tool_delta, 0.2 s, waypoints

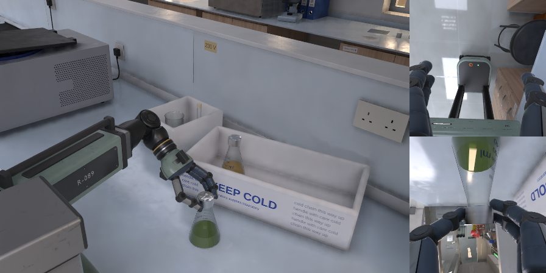R 13 588 737, 63 62 -47, 59 0 80, 34, tips 0 -25 145, 12 25 147, -12 26 146. L -803 414 738, 0 100 0, 72 0 69, 126, tips 0 75 145, 12 -74 147, -12 -74 147. Camera 718, 1 48 88, 100 -2 0

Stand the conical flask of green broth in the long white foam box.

R496500496500500500485t500522492i500482495m500482495 L500500500
